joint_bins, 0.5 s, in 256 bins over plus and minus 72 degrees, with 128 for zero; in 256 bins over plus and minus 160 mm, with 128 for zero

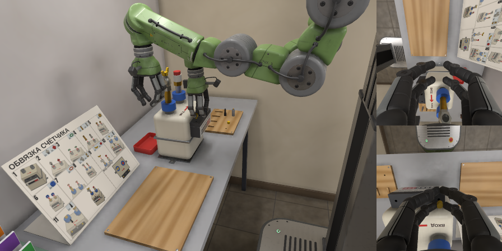R joints -24 -3 60 55 119 152 52, 477 -9 918, -6 1 -100, 0 100 1, 0, tips 18 -5 146, 18 8 146, -18 14 146, -18 -12 146. L joints -5 16 73 25 118 150 -57, 593 154 1030, 0 1 -100, 100 -1 0, 15, tips 19 15 147, 18 -15 146, -18 -15 146, -18 15 147. Torso joints 737. Base. Camera 147 891 1370, 35 -81 -46, -93 -36 -7

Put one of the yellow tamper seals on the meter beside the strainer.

128 129 125 129 130 126 130 0 128 128 128 128 128 128 128 128 128 128 128 128 128 128 127 128 128 128 128 30 128 128 128 128 128 128 128 128 128 128 128 128 128 128 128 128
